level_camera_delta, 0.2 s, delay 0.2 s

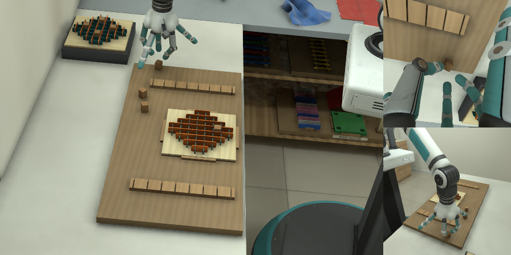R -24 983 1583, 0 100 0, -71 0 70, 33, tips 0 -24 147, 112 -36 130, 15 19 147, -14 20 147, -113 -37 129. Camera 1068, 5 63 78, 100 -7 0

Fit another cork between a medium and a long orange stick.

R500502499500501500500t500500500i502499498m500500500r500500500l500500500
